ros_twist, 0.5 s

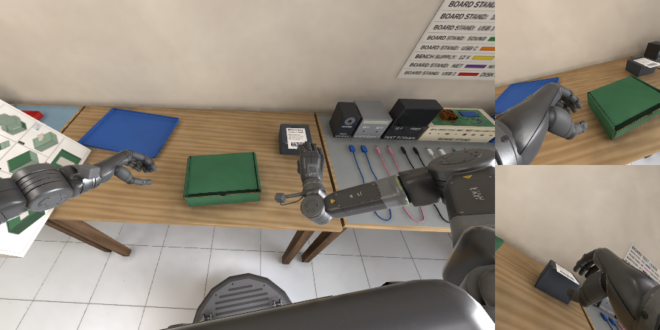R 498 -273 870, 80 -17 -57, 56 -12 82, 36, tips 15 21 124, 21 72 125, 4 73 125, -13 73 122, -27 75 109. L 444 215 939, 5 -52 -85, -98 15 -15, 26, tips 15 -26 125, 21 -67 125, 4 -67 125, -13 -68 121, -28 -70 109. Base. Head -9 51. Camera 75 -11 1414, 60 -10 -79, -16 -99 0

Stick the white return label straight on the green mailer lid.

right_twist: {linear: {x: 0.029, y: -0.004, z: -0.012}, angular: {x: 0.00, y: 0.00, z: 0.00}}
right_gripper: {position: 0.037}
right_thumb: {thumb_x: 0.000, thumb_y: 0.000, thumb_z: 0.000}
right_index: {index_x: 0.000, index_y: 0.000, index_z: 0.000}
right_middle: {middle_x: 0.000, middle_y: 0.000, middle_z: 0.000}
right_ring: {ring_x: 0.000, ring_y: 0.000, ring_z: 0.000}
right_little: {little_x: 0.000, little_y: 0.000, little_z: 0.000}
left_twist: {linear: {x: 0.000, y: 0.000, z: 0.000}, angular: {x: 0.00, y: 0.00, z: 0.00}}
left_gripper: {position: 0.026}
left_thumb: {thumb_x: 0.000, thumb_y: 0.000, thumb_z: 0.000}
left_index: {index_x: 0.000, index_y: 0.000, index_z: 0.000}
left_middle: {middle_x: 0.000, middle_y: 0.000, middle_z: 0.000}
left_ring: {ring_x: 0.000, ring_y: 0.000, ring_z: 0.000}
left_little: {little_x: 0.000, little_y: 0.000, little_z: 0.000}
cmd_vel: {linear: {x: 0.000, y: 0.000}, angular: {z: 0.000}}
head: {pan: 0.00, tilt: 0.00}
